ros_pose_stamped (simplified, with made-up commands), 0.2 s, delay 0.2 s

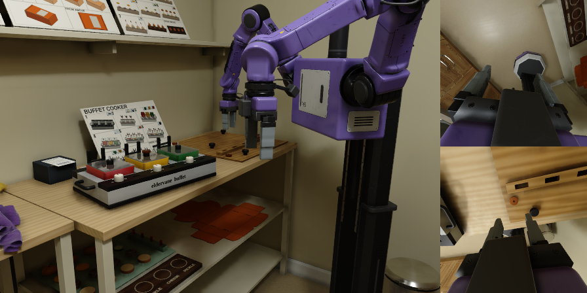R 278 -529 160, 0 0 -100, -75 -66 0, 50. L 442 340 269, 0 0 -100, 0 -100 0, 94. Base. Camera 723 1113 472, -23 -94 -24, -97 24 1
right_pose: {position: {x: 0.2781, y: -0.5294, z: 0.1604}, orientation: {x: -0.912, y: 0.410, z: 0.002, w: 0.001}}
right_gripper: {position: 0.0495}
left_pose: {position: {x: 0.4421, y: 0.3399, z: 0.2694}, orientation: {x: -1.000, y: 0.000, z: 0.001, w: 0.000}}
left_gripper: {position: 0.0940}
base: {forward: 0.0000, left: 0.0000, turn_left: 0.000}

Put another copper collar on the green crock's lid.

right_pose: {position: {x: 0.2766, y: -0.5292, z: 0.1389}, orientation: {x: -0.912, y: 0.410, z: 0.001, w: 0.001}}
left_pose: {position: {x: 0.4408, y: 0.3401, z: 0.2699}, orientation: {x: -1.000, y: 0.000, z: 0.000, w: 0.000}}
